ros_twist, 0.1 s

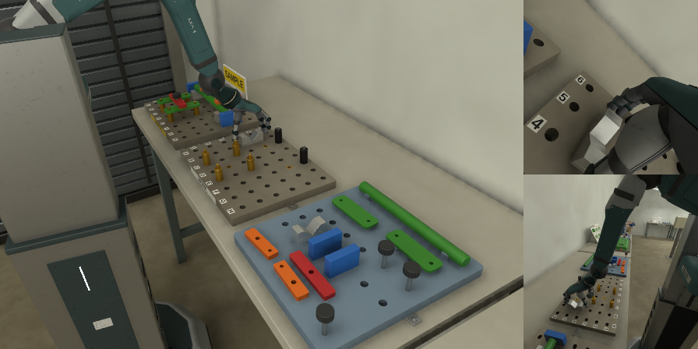R 165 -537 909, 0 1 -100, 16 -99 -1, 93, tips 15 -7 124, 23 100 126, 7 101 125. Base. Camera -1003 -234 1529, 81 -23 -54, -31 -95 -6

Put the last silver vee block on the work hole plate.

twist: {linear: {x: 0.022, y: 0.006, z: 0.118}, angular: {x: 0.00, y: -0.01, z: 0.05}}
gripper: {position: 0.093}
thumb: {thumb_x: 0.000, thumb_y: 0.000, thumb_z: 0.000}
index: {index_x: 0.000, index_y: 0.000, index_z: 0.000}
middle: {middle_x: 0.000, middle_y: 0.000, middle_z: 0.000}
cmd_vel: {linear: {x: 0.000, y: 0.000}, angular: {z: 0.00}}
